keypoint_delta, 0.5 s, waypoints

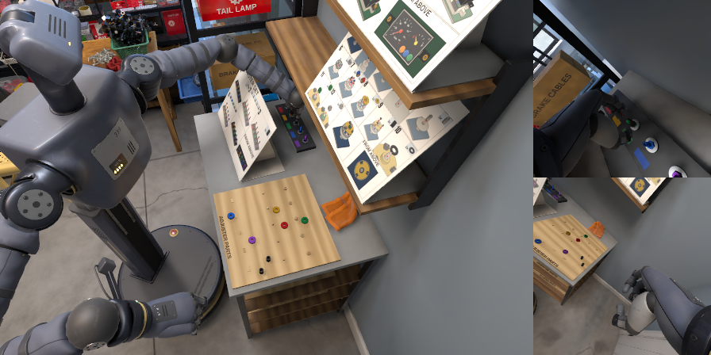R -178 730 164, 0 100 0, 93 0 37, 11, tips 17 28 107, 17 66 108, 6 43 74, -10 40 66, -21 39 60. L 127 1002 1058, 1 100 2, -1 2 -100, 28, tips 15 -25 124, 24 -68 126, 6 -68 126, -10 -40 66, -21 -39 59. Base. Camera 1082, -1 81 58, 100 1 0

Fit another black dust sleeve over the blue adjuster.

R500500500496500498504500501t500500500i500500500m500500499r500500500l500500499 L519477349486500495517500499t500501500i500500499m500500500r500499500l500500500 B500500500
